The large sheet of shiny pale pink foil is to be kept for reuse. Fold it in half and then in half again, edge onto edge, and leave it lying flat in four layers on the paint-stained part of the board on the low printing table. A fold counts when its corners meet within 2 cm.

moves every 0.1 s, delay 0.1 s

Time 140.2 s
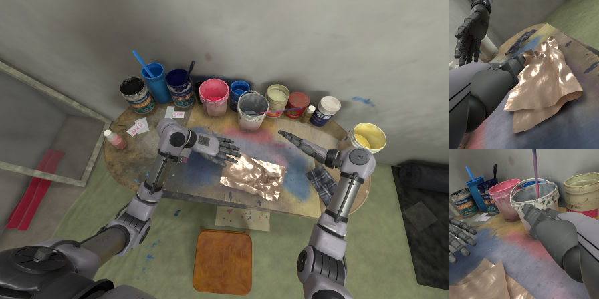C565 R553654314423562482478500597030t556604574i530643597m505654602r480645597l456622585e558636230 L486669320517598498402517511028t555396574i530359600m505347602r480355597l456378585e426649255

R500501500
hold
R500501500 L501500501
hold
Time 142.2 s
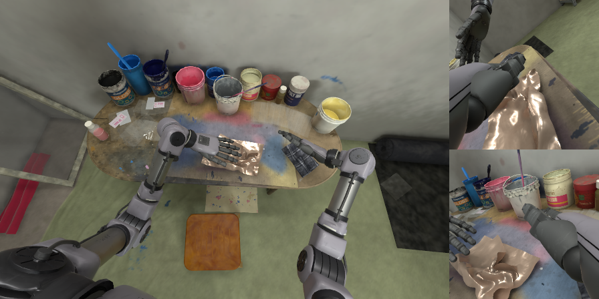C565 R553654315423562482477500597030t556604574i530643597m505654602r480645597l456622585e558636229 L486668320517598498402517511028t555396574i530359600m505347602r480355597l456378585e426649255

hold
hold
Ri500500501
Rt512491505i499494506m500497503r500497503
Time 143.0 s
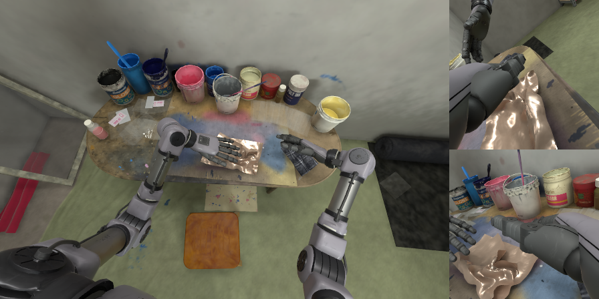C565 R554654314423562482477500597053t577560603i528624615m505633617r485595619l462595602e558636230 L486668320517598498402517511029t555396574i530359600m505347602r480355597l456378585e426649255

Rt449446512i499488505m500482505r502467452l508460457
Rt470473500m500490502
Rt488487497r500500493
Rt492494498m500498500r500500497l500500497
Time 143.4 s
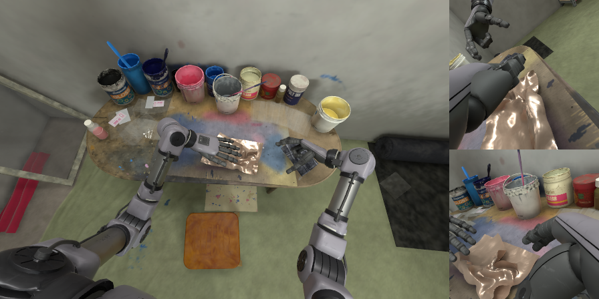C565 R554654314423562482477500597096t522492625i526606624m505607625r489540568l473538562e558636230 L486668320517598498402517511029t555396574i530359600m505347602r480355597l456378585e426649255

hold
R498501501t497503501i499493501m500498500l500500499 L501501499
R493503505498500500500t499507501i499490501m500494500 L504502495500500502500
R487505509496500499500t500510501i499488501m500491500 L506503492500500504500
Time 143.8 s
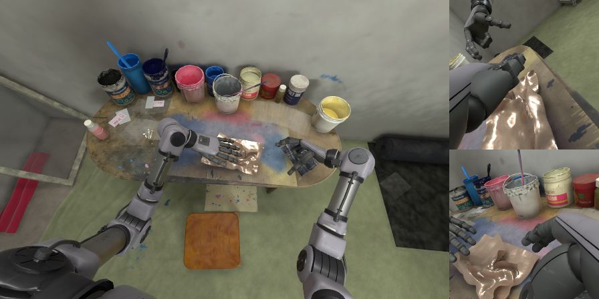C565 R553654315423562482477500597096t515490624i526601625m505605625r489540566l473538560e558636230 L487669320517599498402517511029t555396574i530359600m505347602r480355597l456378585e426649255

R485506511496500499500t500511500i499489500m500489500 L508503491501499504500
R485506511496500499500t500511500i499489500m500489500 L508504491501499504500
R484506511496501499500t500511500i499489500m500489500 L508504490500500504500
R484506510496501499500t500511500i499489500m500489500 L507505490500500505500
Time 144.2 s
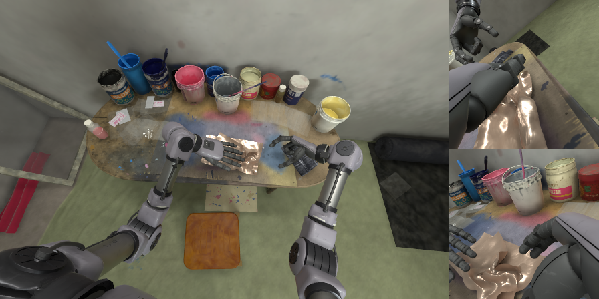C565 R547657319424561478478507597071t515504624i524587625m505592625r489540566l473538560e553634235 L490670316511599499401511510029t555396574i530359600m505347602r480355597l456378585e435650251

R485506510496500499500t500511500i499489500m500489500 L507505491501499505500
R486507511495500498500t500511500i499489500m500489500 L507506492500499505500
R486508511495500498500t500510500i499489500m500489500 L506508493500500503500
R485509510495500499500t500510500i500495500m500489500 L504509494
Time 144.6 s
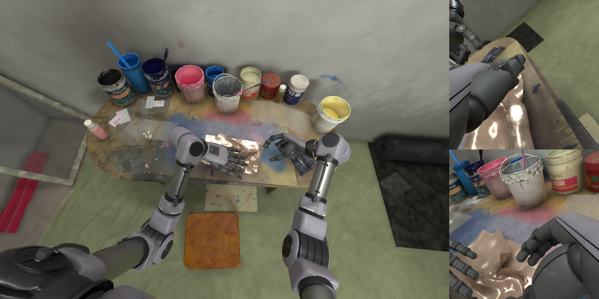C565 R540660324425561474478514597044t515517625i523573625m505579625r489540566l473538560e548631240 L492673312504600499401504509029t555396574i530359600m505347602r480355597l456378585e444650245

R485510509495500499500t500509500i500495500m500490500 L502512495500500501500
R485511509495500498500t500502499m500498499 L501514496
R488511509494501498500t500499500i500499500m500499500 L502516498
R489511508494501498500t499501500i500499500m500498500 L502518499
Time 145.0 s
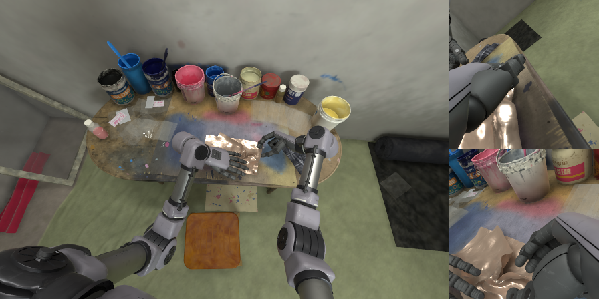C565 R534664327426560469478522595028t515525624i522567625m505569625r489540566l473538560e544627245 L493678310503600499400503509029t555396574i530359600m505347602r480355597l456378585e447650242

R491510506t500503500i500498500m500498500 L501519499
R492510504t499500500i500499500m500499500 L500519499
R494509502t500502500m500499500 L499518499
R496506502t500505499i500498499m500497499l500500499 L500515500
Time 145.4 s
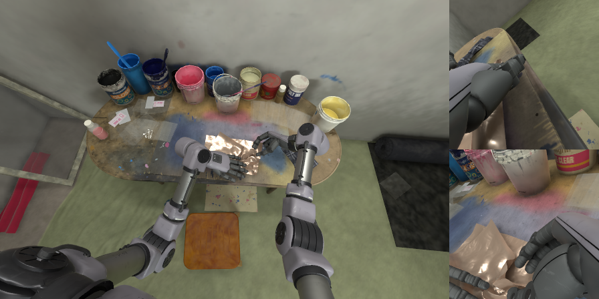C565 R531668330426559467479526594026t515525624i522566625m505568625r489540566l473538560e543624248 L494686310503600499400503509029t555396574i530359600m505347602r480355597l456378585e446651240

R498503502t501500500i500501500m500500501l500500499 L500509500
R500501501t500500501m500500501l500500499 Li500499499r500501501
Rt500499501m500500501l500500501 Li500499498m500504505r500502501
Rl500500501 Li500499498m500505505
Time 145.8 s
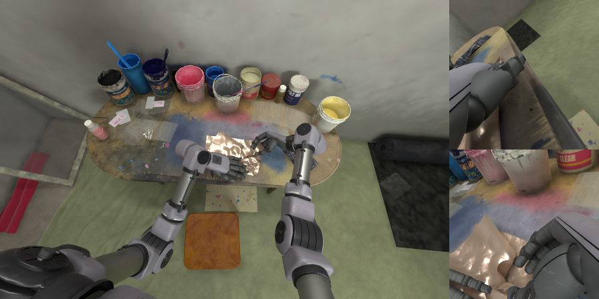C565 R530670330427560468479526594025t515527625i522566625m505567626r489540566l473538559e542623248 L494689310505600500401505509031t555396574i530358599m505344598r480354597l456378585e445651240

Li500499497m500505506r500502501
Lm500506506r500501501
Li500498496m500506507
R501499499 Li500498496r500501502
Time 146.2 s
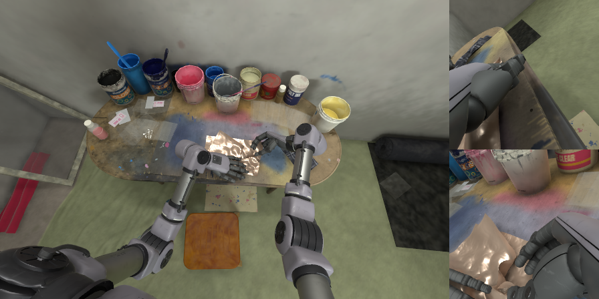C565 R530670330427560468479526594024t515527625i522567625m505566626r489540566l473538560e542624248 L494689310506600500401506509030t555396574i530358599m505344599r480356597l456378585e445651240

Li500498495m500507508r500500501
hold
Lm500508509
Li500499500l500499500
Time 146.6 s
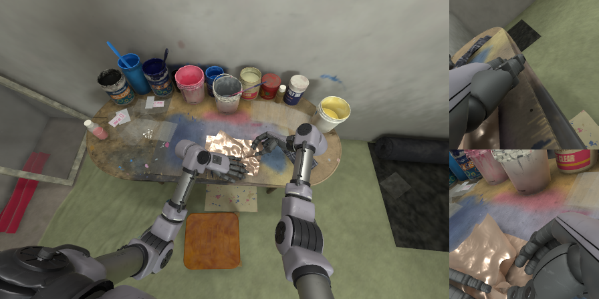C565 R530669330427560468479526594024t515527625i522567625m505566626r489540566l473538560e542624248 L494689310506600500401506509031t555396574i530357595m505344599r480356598l456378585e445651240

Lm500509510
R500503499498502500500 Li500501502
R500508499496506500500 Lm500509510
R500511498495508499500 Li500501501m500510510r500500499l500500499
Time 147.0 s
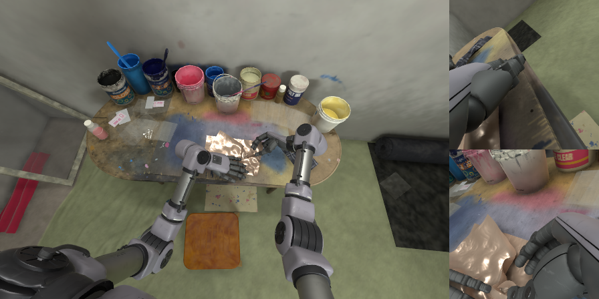C565 R530670330426559468481528594024t515527625i522567625m505566626r489540566l473538560e542624248 L494688310506600500401506509031t555396574i530357597m505345600r480356598l456377585e445651240

R499511497494509499500 Lm500510510
R499510497494508499500 Lm500510511l500501500
R499510497495507500500
R499507497497504500500 Lm500510511l500500501
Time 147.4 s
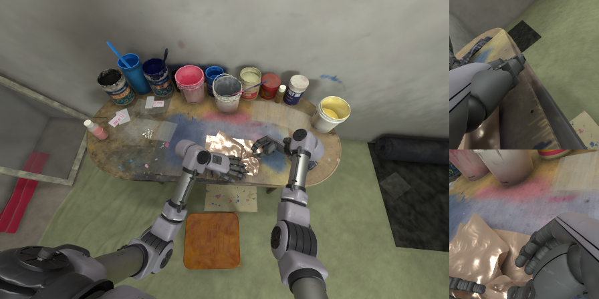C565 R530675329423558472493536593024t515527625i522567625m505566626r489540566l473538560e540627245 L494688310506600500401506509030t555396574i530357597m505345600r480356597l456378585e444651240

R500503498
Lm500511511
hold
Lm500511511l500500499
Lm500511511
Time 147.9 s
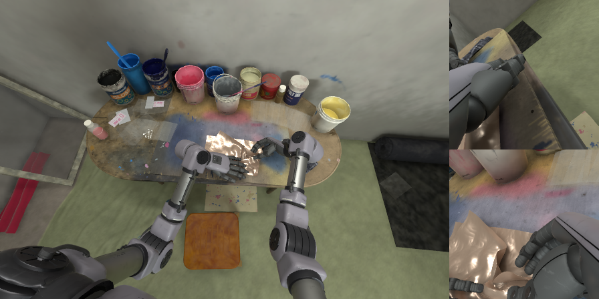C565 R530676329422557473495537593024t515527625i522567625m505566626r489540566l473538560e539628244 L494688310507600500401507509030t555396574i530357597m505346601r480356597l456378585e444651240

Ll500501500
Lm500511511
Ll500500501
hold
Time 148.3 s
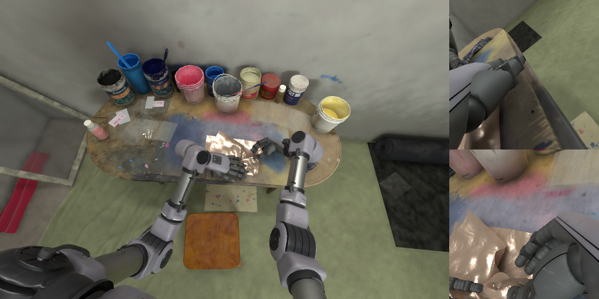C565 R530676329422557473495537593024t515527625i522567625m505566626r489540566l473538560e539628244 L494688310507600500401507509030t555396574i530357597m505346601r480356597l456378585e444651240

Lm500512511
hold
hold
Lm500512512
hold
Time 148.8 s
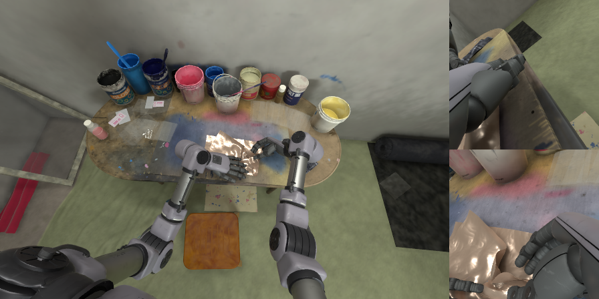C565 R530676329422557473495537593024t515527625i522567625m505566626r489540566l473538560e539628244 L494688310507600500401507509030t555396574i530357597m505346601r480356597l456378586e444651240

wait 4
R499504500t500504499i500498500m500496499
R500506499t500506499i500495500m500494499
R501505498t500506500
R501504498i500495500m500495500
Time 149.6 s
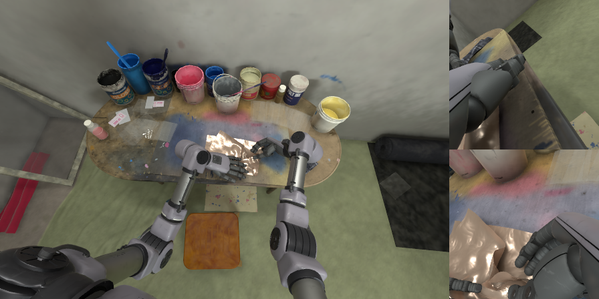C565 R530677329422557473495537593019t515530624i522565625m505563625r489540566l473538560e540628245 L494688310507600500401507509030t555396574i530357597m505346602r480356597l456378586e444651240

R500503498t500503500i500495500m500496500 Lm500512512
R499502498t500505500i500495500m500496500
Rt500505500i500495500m500495500
Rt500505500i499495500
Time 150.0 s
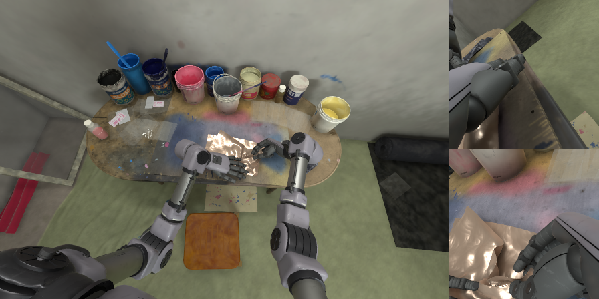C565 R531678328422557473495537593008t515535624i521559625m505557625r489540566l473538560e540628244 L494688310507600500401507509030t555396574i530357597m505346602r480356597l456378586e444651240

R499501498499501500500t500505500i499494500m500495500 Lm500512512
Rt500506500i499494500m500495500
Rt499507500i499494499m500495500
Rt500508499i499494498m500494499
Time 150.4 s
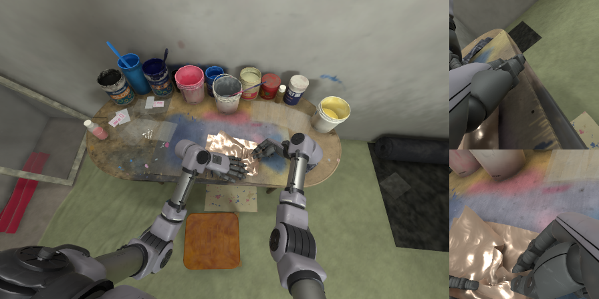C565 R531678328423557474496537593000t515538625i521553626m505553626r489540566l473538560e539628244 L494688310507600500401507510030t555396574i530357597m505346602r480356597l456378586e444651240

Rt500508497m500496498
Rt501516494i499490496m500492496r500500498l500500498
Rt502523491i499487495m500489494r500500497
Rt502527490i499485495m500488494r500500497l500500497
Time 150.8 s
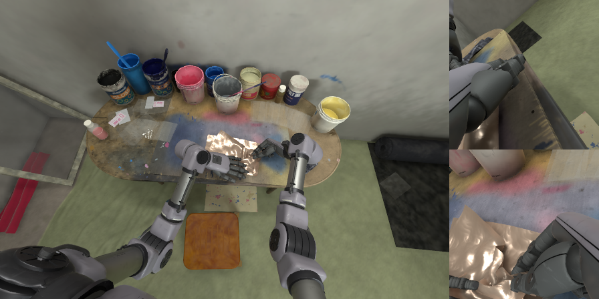C565 R531678328423557474496537593000t515539626i521552626m505551626r489540566l473538559e539628244 L494688310507600500401507510030t555396574i530357597m505346602r480356597l456378586e444651240

Rr500500497
Rt502520493i499491496m500491495r500500497l500500498
Rt501515495i500494498m500493497r500500497l500500498
Rr500500497l500500498
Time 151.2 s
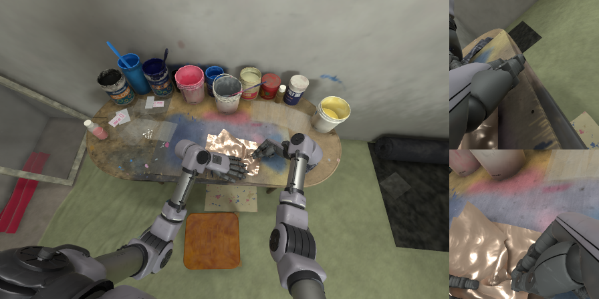C565 R530678328422557474496538593000t515540626i521549625m505551626r489540562l473538556e539628244 L494688310507600500401507509030t555396574i530357597m505346602r480356597l456378586e444651240

Rr500501497l500500498
Rl500501498
Rr500501498l500501498 Lm500513512
Rr500501498l500501498
R500499501l500501498
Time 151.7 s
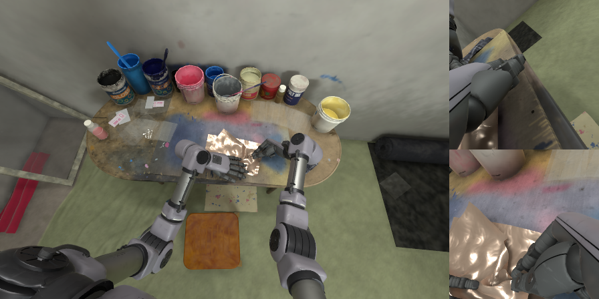C565 R531678328422557474496538593000t515539626i521549625m505551626r488541557l473538553e539628244 L494688310507600500401507509030t555396574i530357597m505347602r480356597l456378586e444651240

R501496504498501500500r500501499
R501493506496503500500r500501499l500501499
R502492507496503500500l500501499
R502493507496503500500t502518494i499492497m500493496r500501500
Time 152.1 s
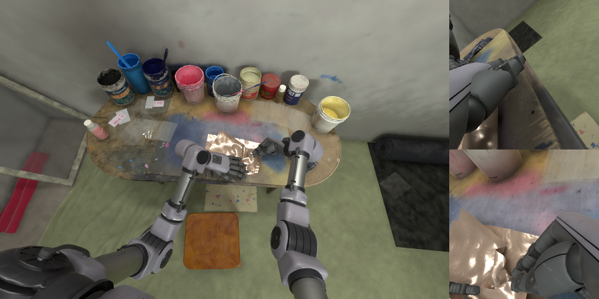C565 R531676330422556474499541591000t515539626i521549625m505550626r488542556l472539551e540627245 L494688310507600500401507509029t555396574i530357597m505347602r480356597l456378586e444651240

R503493508496503500500t502520493m500492495
R503493508496503500500t502522492i499490496m500491495 Lm500512512
R503494509496504500500t502524491m500490494
R503494510496504500500t503525490i499489495m500489494
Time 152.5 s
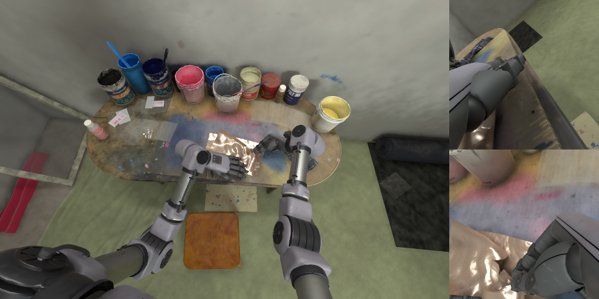C565 R532674333420554474502546589000t515539626i521549625m505550626r488543556l472540551e541624248 L494688310507600500401507509030t555396574i530357597m505347602r480356597l456378586e444651240

R503495509496503500500t502523492i499490496m500490495
R503495508496503500500t502521492i499491496m500491495 Lm500512511
R504496508497503500500t501514495i499493497m500494497
R503496507498503500500t502517494i499492497m500493496
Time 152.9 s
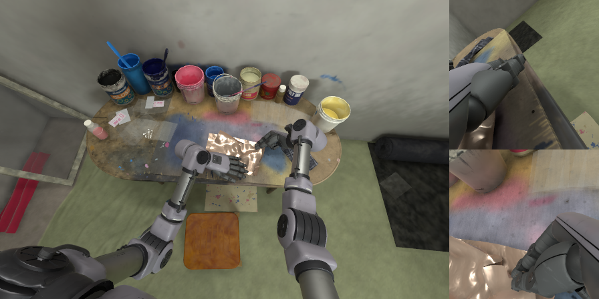C565 R533672336419552474506552585000t515540626i521548625m505550626r488543556l472540551e543619252 L494688310507600500401507509029t555396574i530357597m505347602r480356597l456378586e444651240

Rt502520493i499492497m500492496
Rt502522492i499491496m500492495
Rt503524492i499490496m500491495
Rt503526490i499489495m500489494
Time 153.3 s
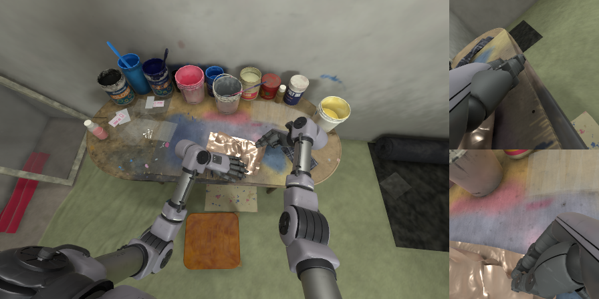C565 R534671338418552475508553585000t514540626i521549625m505549626r488543556l472540551e544617254 L494688310507600500401507509029t555396574i530357597m505347602r480356597l456378586e444651240

Rt503526490i499488495
hold
hold
Lm500511511
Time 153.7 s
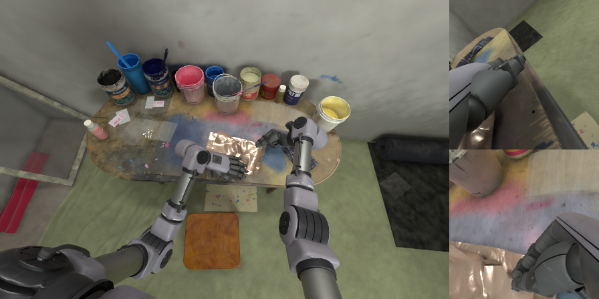C565 R534671338418552475508553585000t514540626i521549625m505550626r488543556l472540551e544617254 L494688310507600500401507509029t555396574i530357597m505347602r480356597l456378586e444651240

hold
hold
Rt503523491i499489495m500490494
Rt503525490m500489493
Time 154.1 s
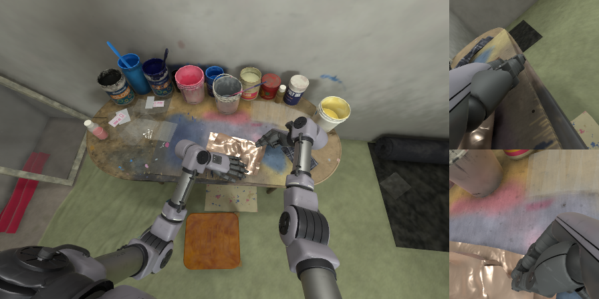C565 R534671338418552476508553585000t514540626i521548625m505550626r488543556l472540551e544617254 L494688310507600500401507509030t555396574i530357597m505347602r480356597l456378586e444651240

Rt503526490i499488495m500488493
Lm500511512
hold
Rt503524491i499489495m500489494
